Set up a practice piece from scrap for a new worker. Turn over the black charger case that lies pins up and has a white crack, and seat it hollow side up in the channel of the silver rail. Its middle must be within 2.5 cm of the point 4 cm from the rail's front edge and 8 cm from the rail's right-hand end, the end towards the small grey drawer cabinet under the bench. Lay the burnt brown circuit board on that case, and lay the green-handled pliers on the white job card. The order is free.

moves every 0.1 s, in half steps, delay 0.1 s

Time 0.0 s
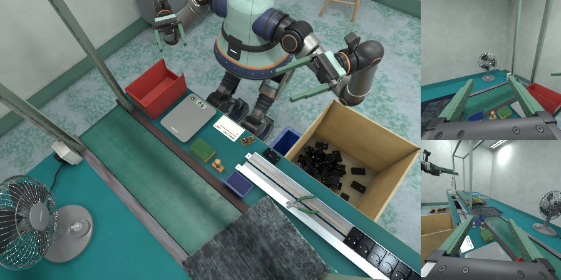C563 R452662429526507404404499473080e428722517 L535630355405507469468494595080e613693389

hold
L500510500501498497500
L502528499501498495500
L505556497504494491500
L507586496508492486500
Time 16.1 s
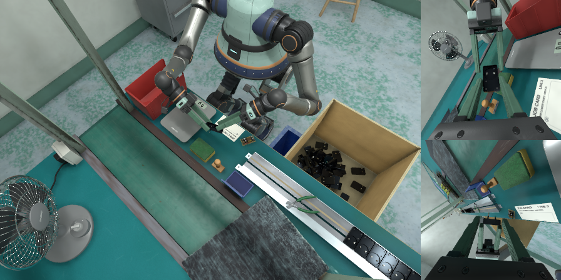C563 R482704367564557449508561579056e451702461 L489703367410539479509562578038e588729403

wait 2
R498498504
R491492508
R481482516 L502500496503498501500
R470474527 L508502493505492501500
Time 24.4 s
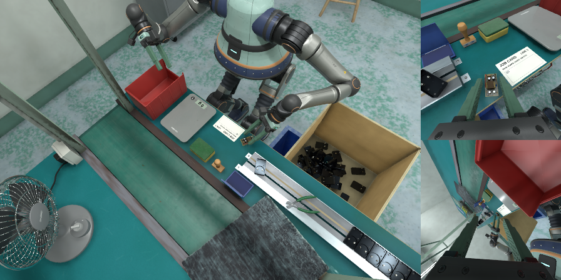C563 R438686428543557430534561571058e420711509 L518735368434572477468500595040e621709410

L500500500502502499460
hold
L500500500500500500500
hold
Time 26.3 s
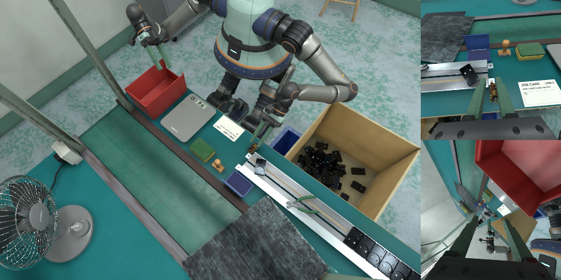C563 R439686428543557430534561571058e420711509 L524720354450568446425497566023e616709404

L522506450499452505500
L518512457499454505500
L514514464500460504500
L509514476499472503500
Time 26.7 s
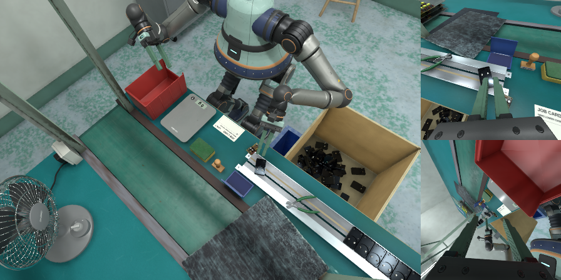C563 R438686428543557430534561571058e420711509 L529721342469566431407494536006e610711398

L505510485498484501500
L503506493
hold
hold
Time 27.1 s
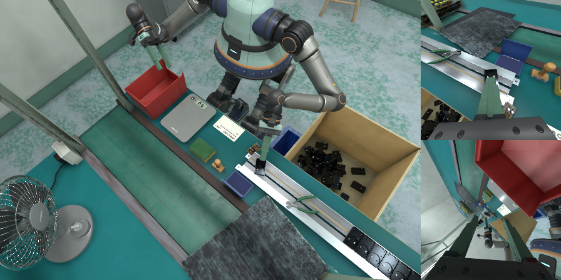C563 R438686428543557430534561571058e420711509 L530723338479565427403493522000e606714397

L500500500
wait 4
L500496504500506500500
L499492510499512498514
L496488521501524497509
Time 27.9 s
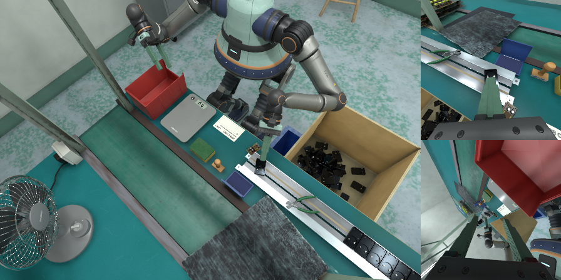C563 R438686428543557430534561571058e420711509 L530723339478565427403493523000e607713397

L495490531500536496517
L494494541500542496500
L494500548501544495518
L493508551500544493500
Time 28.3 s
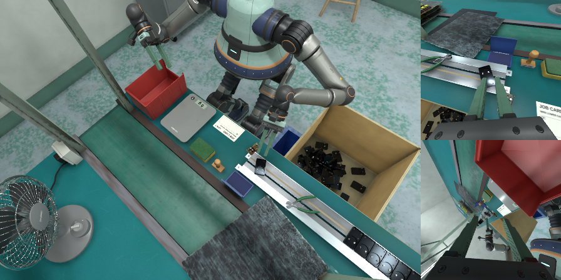C563 R439686428543557430534561571058e420711509 L529721345463566435411496546021e615709402

L493516551500546493506
L493522544500542496500
L494524536501536497500
L496522525501526497500
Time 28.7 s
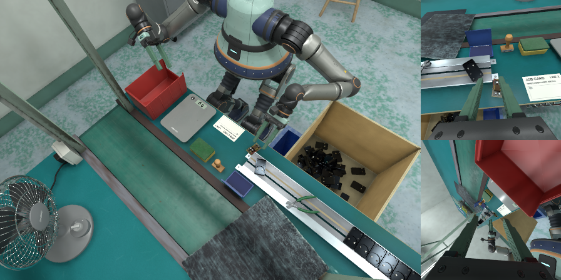C563 R439686428543557430534561571058e420711509 L527724356446568450431499573036e622709411

L498516515501516497500
L499510505
hold
L500500500
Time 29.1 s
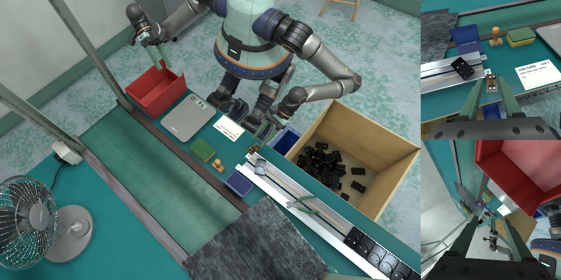C563 R439686428543557430534561571058e420711509 L527727360441569458441500581036e623709415

hold
L498502501
L496510498
L492520495500502500500
L490528494
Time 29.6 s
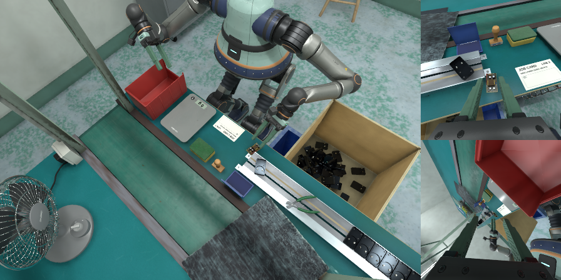C563 R438686428543557430534561571058e420711509 L526729360441569458441500581036e623709414

L489532493500502500500
L492526495
L496518498
hold
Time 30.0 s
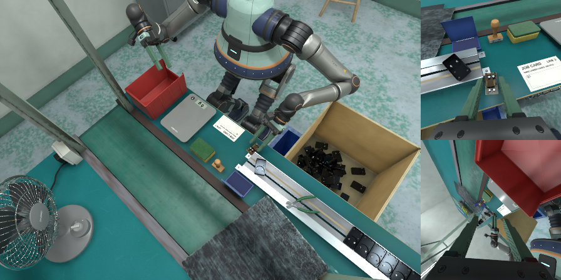C563 R438686428543557430534561571058e420711509 L524735358441569458442500582036e622710414

hold
L500500500
L500500500500500500464
hold
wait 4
